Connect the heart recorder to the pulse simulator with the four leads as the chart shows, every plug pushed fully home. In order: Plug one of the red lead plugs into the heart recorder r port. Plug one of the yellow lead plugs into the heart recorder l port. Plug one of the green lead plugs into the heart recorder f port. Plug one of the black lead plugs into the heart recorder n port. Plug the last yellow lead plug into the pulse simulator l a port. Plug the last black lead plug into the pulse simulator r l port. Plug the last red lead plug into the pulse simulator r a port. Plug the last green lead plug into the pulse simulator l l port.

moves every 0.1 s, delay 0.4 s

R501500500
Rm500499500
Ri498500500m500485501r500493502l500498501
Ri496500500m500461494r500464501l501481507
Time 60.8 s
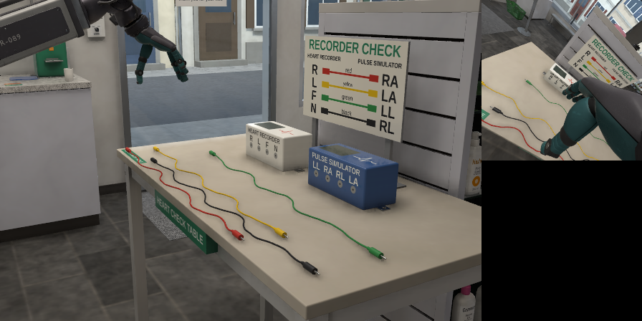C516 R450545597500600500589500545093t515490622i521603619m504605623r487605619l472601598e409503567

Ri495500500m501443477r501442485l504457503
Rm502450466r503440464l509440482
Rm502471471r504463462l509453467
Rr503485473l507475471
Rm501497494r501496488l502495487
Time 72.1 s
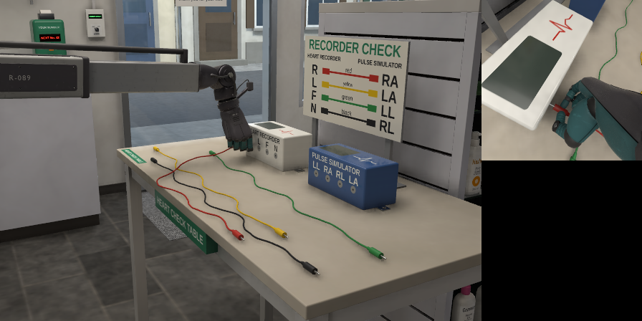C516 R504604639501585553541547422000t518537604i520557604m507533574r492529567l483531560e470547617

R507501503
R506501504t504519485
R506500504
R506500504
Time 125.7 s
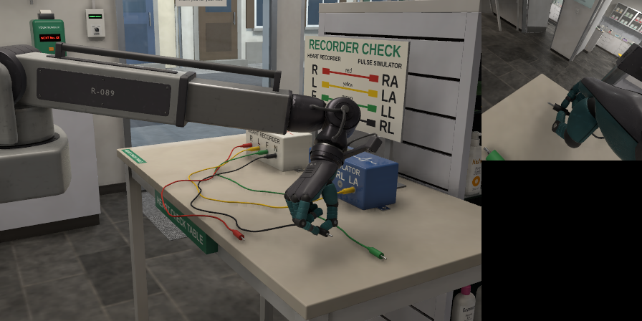C516 R540600468516597479422500437000t518536603i519559604m506533575r492529568l483531561e526550498

R506496545501473499500t500504498i501494497m500500496r500500496l501500498
R502498546501473499500t500505497r500500496l501500498
R496499546501473500500i501493497m500500498r500500496
R492500546500474500500
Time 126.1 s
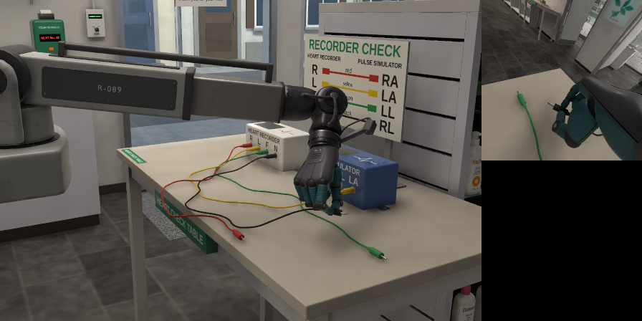C516 R548597489522597487454499411000t518537603i519559604m507533574r492529567l483531560e522547519

R487501547500474500500
R484502548501473500500
R489504547501473500500
R497506546501474500500
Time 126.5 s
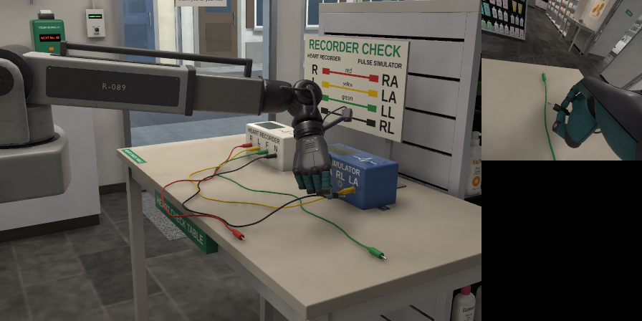C516 R548597508525597497491499400000t518537603i519558604m507533571r492529565l483531557e510547533

R511512541501478500500
R522515532501483500500
R524515521501489500500
R518511512501494500500
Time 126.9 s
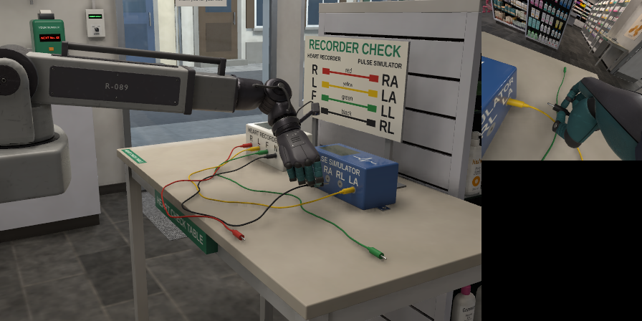C516 R544598529525597507529499404000t518537604i519558604m507533571r492529564l483531557e497548543

R510507505
Rt500504497i501495497m500500499
Rt500502498i501497498
Rt500501498m500500502r500501500l501500502
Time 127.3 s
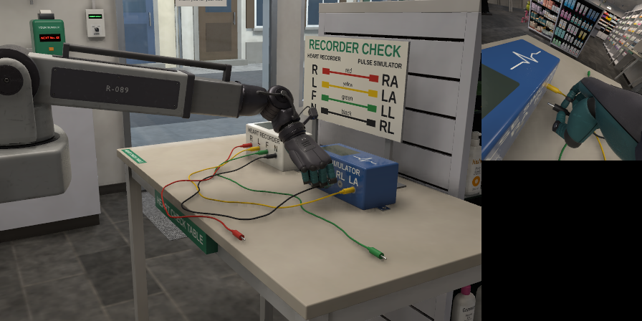C516 R552603538523597511546499411000t518537604i519558604m507533571r492529564l483531557e501551547

R501500500t500501499m500500503r499501501l501500503
R502499502i500497498m500500504r499500502l500500504
R503498504m500500504l500500504
R503499504t500501499r500500501
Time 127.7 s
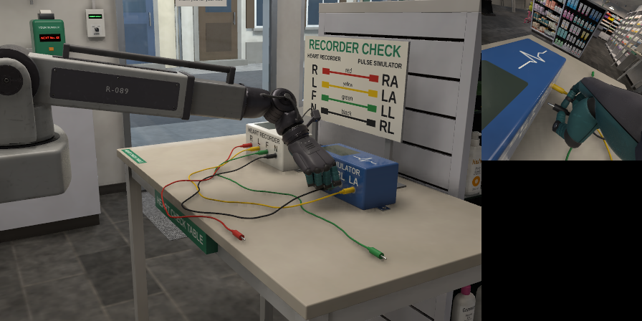C516 R553604539523597512546500411000t518537603i519559604m507533571r492529565l483531557e503553548

R503500503m500500502l501500503
R504500502m500501502
R504500501r499500500
hold
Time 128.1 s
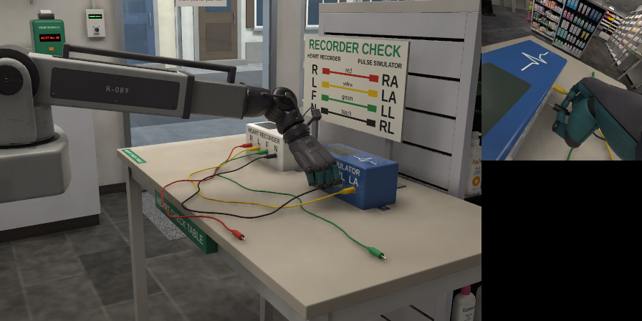C516 R554604540523597512546500411000t518537604i519559604m507533575r492529568l483531560e503552549

hold
hold
R501501501t500503498i501495498m500500501l501501502
Rt501507496i502492496m500500499r500500498l501501500
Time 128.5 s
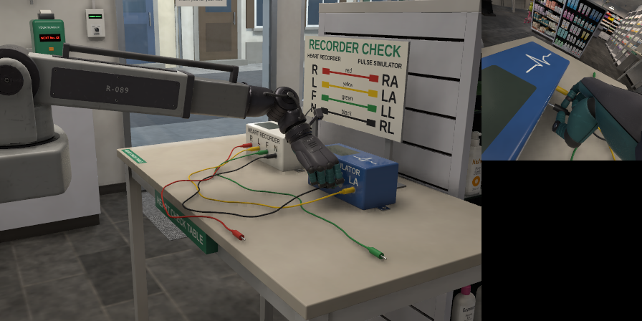C516 R555604541523597512546500411000t518537604i519559604m507533577r492529569l483531562e504552550

R502500501t501508495i502490494m500499496r500500496l501500498
R503500501t501509495i502490494l501500497
R504501502500499500500t501510494m500499496r500500496l501500497
R505501503t501511494i501490494m500500497r500500496
R505500503t502513492i501488493m500500497l501500499
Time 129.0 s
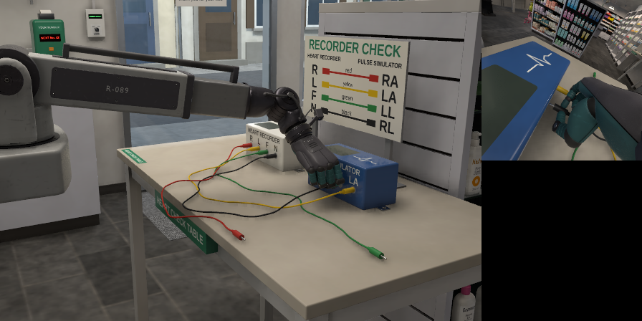C516 R555604541523597512546500411000t518537603i519558604m507533576r492529569l483531561e505553550

R505500503t502515490i503486491r500500497l501500499
R506501503t503517489i504485490
R507502503t504519487i504484489
R507502505t504521485i504482487
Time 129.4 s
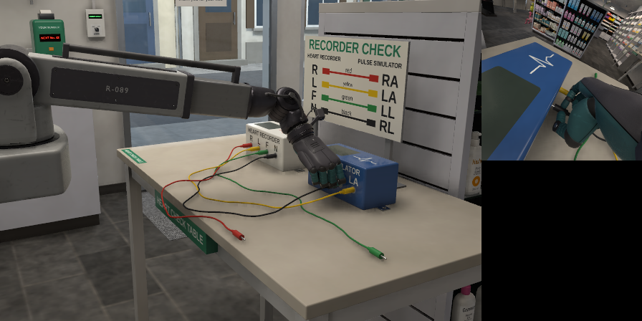C516 R557604542523597512547500412000t517537604i519557603m507533572r492529565l483531558e506553550

R506502506
R506502505i504483488
R506501504t505520484
hold
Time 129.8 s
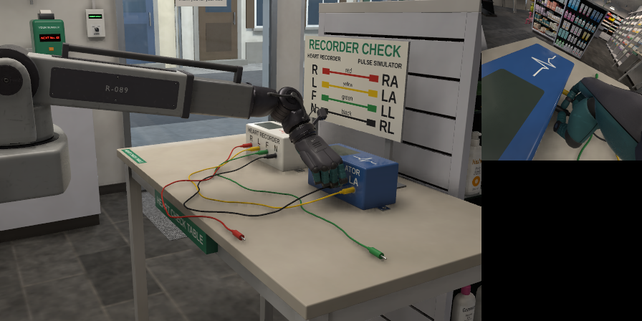C516 R558604542523597512547500412000t516537604i519556603m507533570r492529564l483531557e507553551

Rt504519486i504482486
hold
hold
R503503502t503511494i502490494r500500499
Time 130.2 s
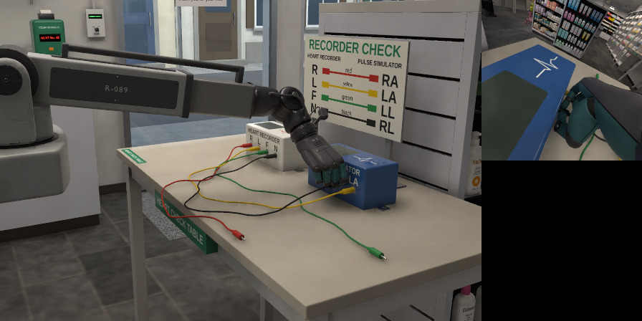C516 R558604543523597512547500411000t516538604i519557603m507533570r492529564l483531557e508553551

R500503500t501500500i499500500r500499500l499500500
R500502500t500499500i500501500r499500500l499500500
R499500499r500501500l501500500
R494490496500501501500t500499499i500500501r500501500l501500500
R487480492500504500500t500499499i500501500
R479477485500511500500t500495500i499505501m500500503r500500502l500500502
R473482479500518500500t501494500i499506501m500502506r500499505l500499505
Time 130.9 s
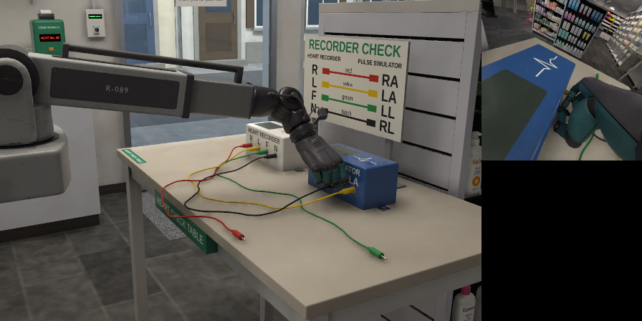C516 R558604543523597512547500412000t516537605i519559603m507533570r492529564l482531556e507553551

R470492475500523500500m500502507r500500507l500501509
R471500475499526501500m500500508r500500506l500501506
R472504475499527501500t501500500m500500508r499502508l501500506
R473505475500527501500m499502507r499502505l501500505
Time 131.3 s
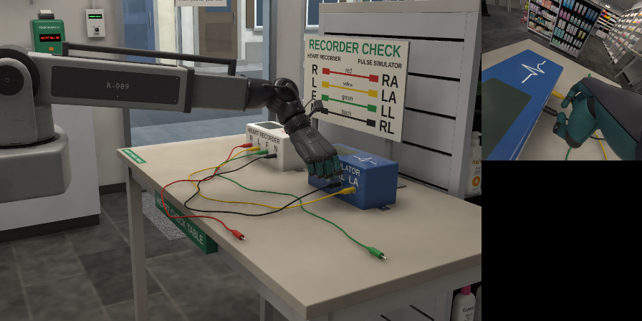C516 R551597538524596510537500407000t516533604i519562604m507533572r492529565l482531557e501546549

R472505474500528501500m499503505r499502504
R472504475500528501500m500501503r500501502l500501502
R471504475499528501500m500501502l500501502
R471504475499527501500
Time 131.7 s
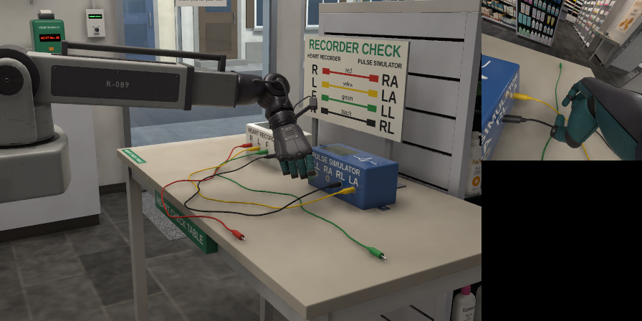C516 R540596529526596502506500400004t517530604i518565605m507533581r492529573l482531565e498546548

R471505475500527501500m500501501
R471506474500527501500l500501501
R469507471500528501500
R468508470500527501500l500501501
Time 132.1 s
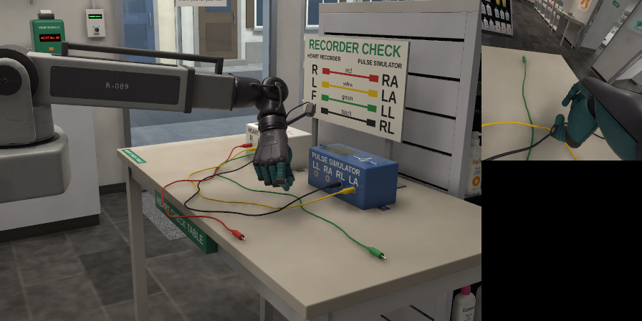C516 R527597519525596492467500406005t517531604i518565605m506535586r492531578l482531569e497547543

R468509471500524501500
R470510473500522501500
R476509479499517501500
R483506485499512501500
